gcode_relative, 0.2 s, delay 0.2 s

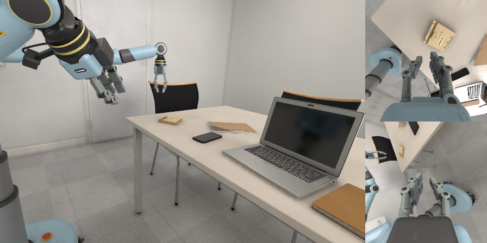R 548 -95 267, 9 74 -67, 22 -67 -71, 18. L 484 611 191, 3 -1 -100, 99 17 3, 20. Camera 757 -522 341, -11 96 -27, 99 13 5

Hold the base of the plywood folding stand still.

T2 G91 G1 X6.9 Y8.3 Z-3.2 A0.3 B0.0 C-6.2 S19.8
